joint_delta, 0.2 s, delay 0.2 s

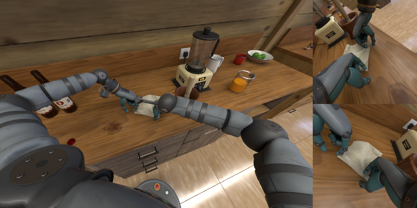R joints 81 -2 -95 86 -124 67 -103, 407 176 18, -19 11 -98, 92 38 -14, 13, tips 15 27 124, 15 66 125, 7 44 74, -10 40 66, -21 39 60. L joints 61 84 -69 100 112 -62 -38, 375 307 36, -20 -4 -98, -65 76 10, 14, tips 15 -26 124, 15 -67 125, 6 -43 74, -10 -40 66, -22 -39 60. Torso joints 731. Camera 125 37 489, 59 28 -76, 43 -90 0

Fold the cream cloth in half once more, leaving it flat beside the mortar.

R500500500500500500500501t500500500i500501500m500500500r500500500l500500500 L483535496540493580583510t500507500i500493500m500500499r500500500l501500499
